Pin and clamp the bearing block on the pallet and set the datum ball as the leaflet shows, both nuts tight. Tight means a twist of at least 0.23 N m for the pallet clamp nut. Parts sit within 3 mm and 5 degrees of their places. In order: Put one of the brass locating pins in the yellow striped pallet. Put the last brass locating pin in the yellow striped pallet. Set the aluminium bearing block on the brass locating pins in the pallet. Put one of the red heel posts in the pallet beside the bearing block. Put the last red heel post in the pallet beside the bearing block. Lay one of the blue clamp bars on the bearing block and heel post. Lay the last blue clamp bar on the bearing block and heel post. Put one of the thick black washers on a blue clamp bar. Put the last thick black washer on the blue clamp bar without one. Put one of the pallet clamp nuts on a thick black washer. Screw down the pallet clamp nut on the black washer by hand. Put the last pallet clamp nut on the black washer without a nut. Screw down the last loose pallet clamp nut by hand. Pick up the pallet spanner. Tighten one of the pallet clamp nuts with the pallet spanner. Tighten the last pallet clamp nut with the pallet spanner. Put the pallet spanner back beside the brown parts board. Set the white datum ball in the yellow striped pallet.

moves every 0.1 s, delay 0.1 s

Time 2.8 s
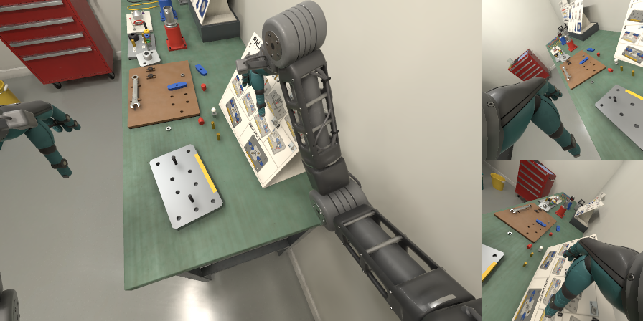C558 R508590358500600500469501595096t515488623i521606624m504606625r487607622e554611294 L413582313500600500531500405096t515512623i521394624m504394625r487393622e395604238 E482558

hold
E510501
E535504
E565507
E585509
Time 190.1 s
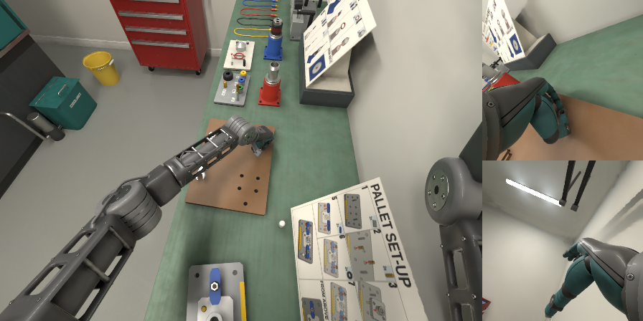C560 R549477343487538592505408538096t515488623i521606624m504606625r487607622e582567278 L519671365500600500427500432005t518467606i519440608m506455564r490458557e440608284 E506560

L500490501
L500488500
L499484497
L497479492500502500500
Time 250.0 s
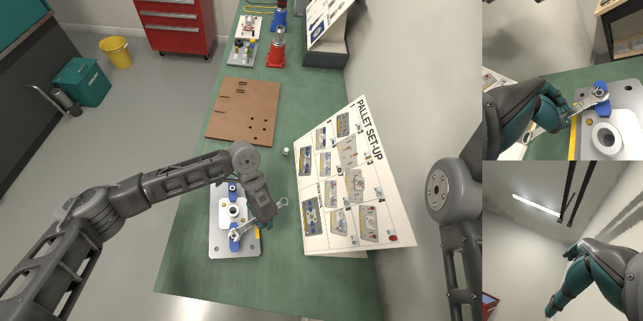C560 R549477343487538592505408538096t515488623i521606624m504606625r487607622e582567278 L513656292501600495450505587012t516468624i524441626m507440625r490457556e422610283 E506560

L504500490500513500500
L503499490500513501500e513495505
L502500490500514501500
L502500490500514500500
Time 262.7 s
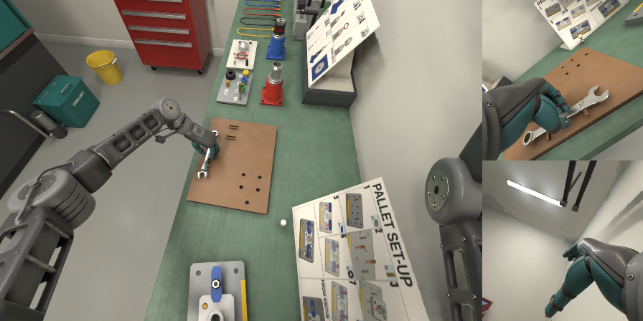C560 R549477343487538592505408538096t515488623i521606624m504606625r487607622e582567278 L467666356506600499402506518012t516468624i524440626m506440625r490457556e409597285 E506560

Lt500502500i500498500m500498500
Lt500503500i500496500m500496500
Lt500509499i500488499m500489499r500501502
Lt500509500i500490500m500491500r500502506
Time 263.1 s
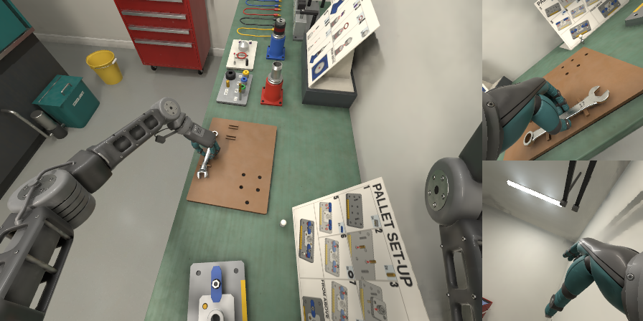C560 R549477343487538592505408538096t515488623i521606624m504606625r487607622e582567278 L467666356506600499402506518019t516471624i524437626m507437626r490457556e409597285 E506560

Lt500504501i499494500r500503507
Lt500500501m500499500r500502506
L500498500i500501500r500500504
L500494500r500500503
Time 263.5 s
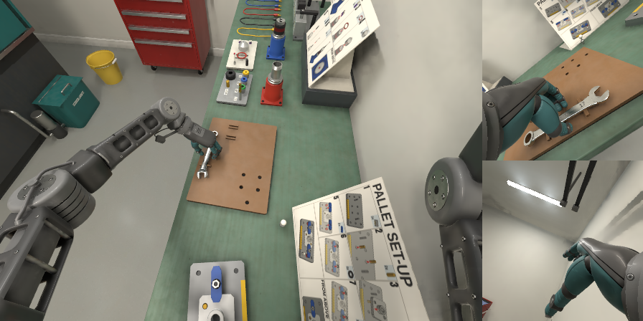C560 R549477343487538592505408538096t515488623i521606624m504606625r487607622e582567278 L467666356506600499402506518033t516477625i523429626m507429625r490460564e409597285 E506560

L500489500
L500485500r500500501
L502481498e492489502
L505476495
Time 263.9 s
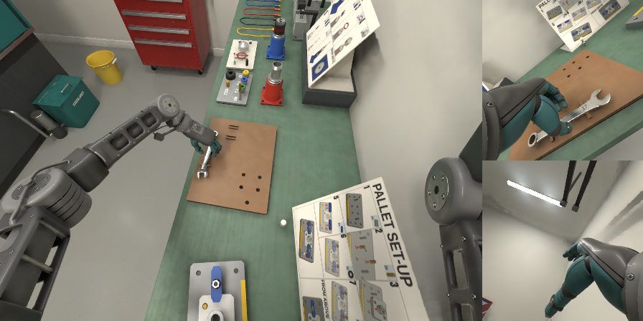C560 R549477343487538592505408538096t515488623i521606624m504606625r487607622e582567278 L467661356505600499402506518032t516477625i524430626m507430625r490460566e407594286 E506560

L509472491
L512472486
L512478487
L506489493
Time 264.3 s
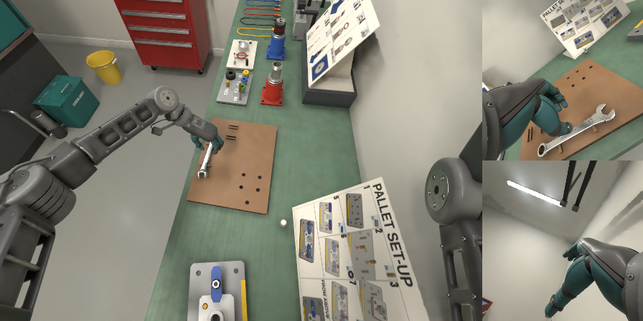C560 R549477343487538592505408538096t515488623i521606624m504606625r487607622e582567278 L472649352505600499402505518032t516477625i524430626m507430625r490460566e401590285 E506560

hold
L500500500
hold
Lt500501500i500498500m500501500
Lt499508501i498489501m499509494
